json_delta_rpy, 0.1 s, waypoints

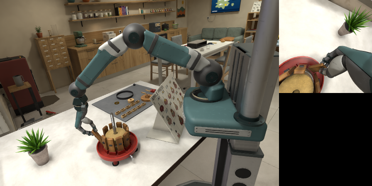R 602 120 141, -53 -22 -82, 76 30 -57, 8, tips 16 34 124, 25 57 125, 6 58 125. Base. Camera 153 719 656, 26 -87 -42, -96 -25 -9

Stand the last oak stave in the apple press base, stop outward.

{"arm": {"position": {"x": 1.8, "y": -6.0, "z": -3.0}, "rotation": {"roll": 0.0, "pitch": 0.0, "yaw": -0.4}, "grip": 0.00, "thumb": {"thumb_x": 0.6, "thumb_y": 8.2, "thumb_z": -2.2}, "index": {"index_x": -1.2, "index_y": -5.1, "index_z": -1.8}, "middle": {"middle_x": -0.3, "middle_y": -3.7, "middle_z": -1.8}}, "base": {"forward": -0.4, "left": 0.0, "turn_left": 0.0}}
